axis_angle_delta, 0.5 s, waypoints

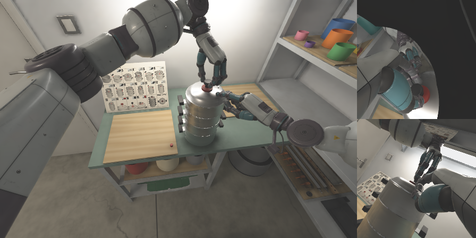R 588 -279 271, 63 37 -68, 59 34 73, 0, tips 44 96 117, 40 136 150, 7 50 81. L 679 -203 358, -1 -1 -100, 79 61 -1, 26, tips 21 -34 153, 34 -80 154, 9 -81 154. Base. Head -8 47. Camera 183 -10 683, 68 -10 -73, -14 -99 0

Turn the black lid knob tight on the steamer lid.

right position: 0.0 -0.2 -0.8; rotation: -0.65 0.76 0.04 2.0; thumb: 0.0 0.0 0.0; index: -0.1 -1.9 0.5; middle: 0.0 0.0 0.0
left position: 0.1 0.0 0.0; rotation: 0.09 -0.03 1.00 4.8; gripper: 2.8; thumb: 0.1 0.0 0.0; index: 0.0 -0.1 0.0; middle: 0.0 -0.1 0.0
base: 0.0 0.0 0.0
